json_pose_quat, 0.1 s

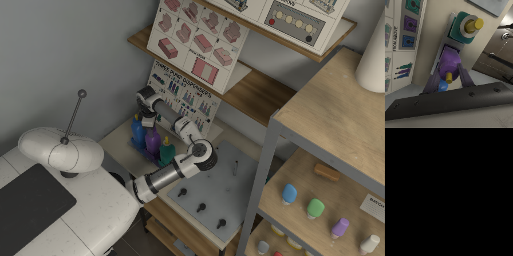R 618 203 182, 0 0 -100, -81 -58 0, 41. Base. Camera 5 -603 1423, 46 43 -78, 67 -74 -1
{"arm": {"position": [0.618, 0.203, 0.182], "rotation": [0.001, -0.890, 0.457, -0.001], "gripper": 0.041}, "base": [0.000, 0.000, 0.000]}

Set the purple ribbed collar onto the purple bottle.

{"arm": {"position": [0.618, 0.203, 0.181], "rotation": [0.004, -0.761, 0.648, -0.005], "gripper": 0.035}}
